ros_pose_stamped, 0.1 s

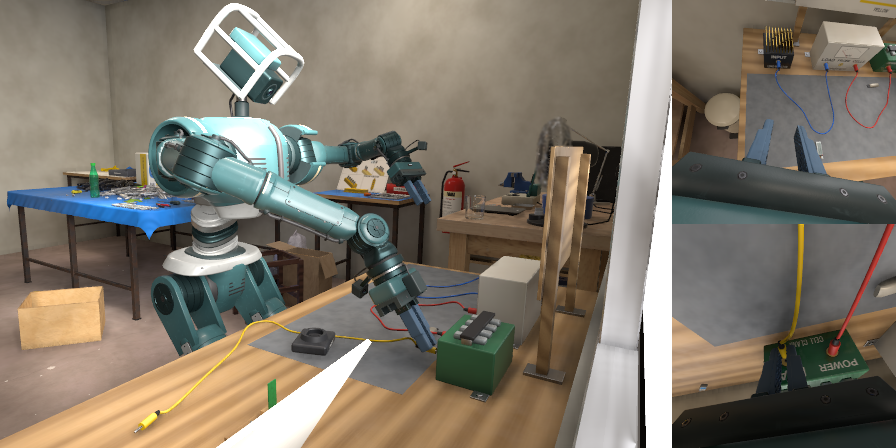R 645 -229 45, 57 -1 -82, 1 100 0, 9. L 413 326 217, 62 -17 -77, -27 -96 0, 30. Base. Camera 904 -958 375, -51 84 -17, 85 52 2
right_pose: {position: {x: 0.6446, y: -0.2289, z: 0.0449}, orientation: {x: 0.006, y: 0.955, z: -0.001, w: 0.297}}
right_gripper: {position: 0.0090}
left_pose: {position: {x: 0.4134, y: 0.3257, z: 0.2166}, orientation: {x: 0.931, y: -0.126, z: 0.339, w: 0.046}}
left_gripper: {position: 0.0298}
base: {forward: 0.0000, left: 0.0000, turn_left: 0.000}

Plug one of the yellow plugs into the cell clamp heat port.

right_pose: {position: {x: 0.6483, y: -0.2275, z: 0.0439}, orientation: {x: 0.006, y: 0.954, z: -0.001, w: 0.300}}
right_gripper: {position: 0.0001}
left_pose: {position: {x: 0.4144, y: 0.3257, z: 0.2160}, orientation: {x: 0.931, y: -0.126, z: 0.338, w: 0.046}}
base: {forward: 0.0001, left: 0.0000, turn_left: 0.000}
